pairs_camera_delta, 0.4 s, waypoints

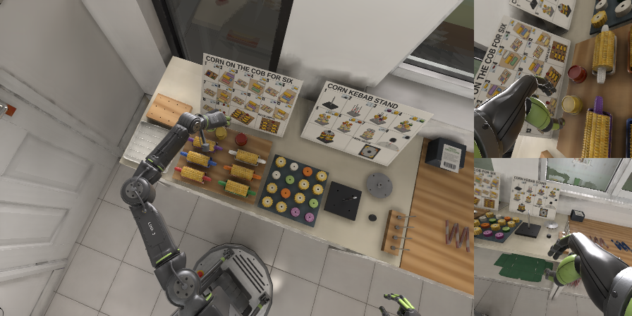R 516 504 884, -34 -14 93, 50 -87 5, 28, tips 15 25 124, 23 68 125, 6 68 125, -10 40 66, -21 39 59. L -84 -135 1121, -8 9 99, -91 40 -11, 60, tips 15 -9 124, 24 -84 125, 6 -85 125, -10 -40 65, -22 -39 59. Base. Camera 1159, 0 -26 -96

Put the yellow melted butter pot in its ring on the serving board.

R: position x=+0 y=+0 z=+0 rotation rx=+0.1 ry=-0.1 rz=+0.0 grip=-1 thumb thumb_x=-1 thumb_y=+0 thumb_z=+0 index index_x=+0 index_y=+0 index_z=+0 middle middle_x=+0 middle_y=+1 middle_z=+0 ring ring_x=+0 ring_y=+0 ring_z=+0 little little_x=+0 little_y=+0 little_z=-1 | L: position x=-33 y=-19 z=-60 rotation rx=-0.1 ry=+0.0 rz=+0.0 grip=+1 thumb thumb_x=+0 thumb_y=+0 thumb_z=+0 index index_x=+0 index_y=-1 index_z=+0 middle middle_x=+0 middle_y=+0 middle_z=+0 ring ring_x=+0 ring_y=+0 ring_z=+0 little little_x=+0 little_y=+0 little_z=+0 | base forward=+0 left=+0 turn_left=+0.0
